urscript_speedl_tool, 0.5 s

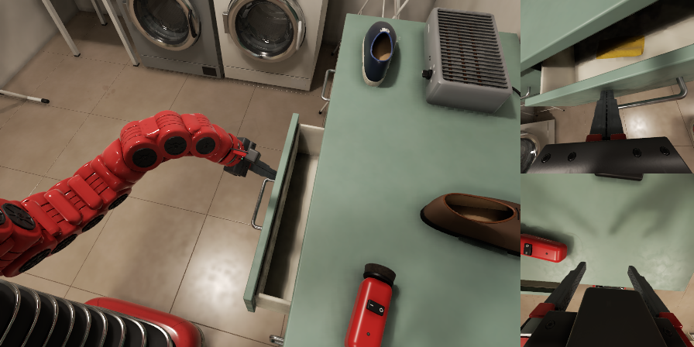R 122 478 -106, 0 100 0, -25 0 -97, 80. L 15 656 406, 63 78 8, -31 34 -89, 0. Camera 770, -2 85 53, 100 2 0

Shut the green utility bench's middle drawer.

speedl(in_tool([0.001, 0.000, 0.000, 0.00, 0.00, 0.00]), a=5) # right
rq_move(0) # right
speedl(in_tool([0.088, -0.009, 0.065, 0.00, 0.00, 0.00]), a=5) # left
rq_move(239) # left
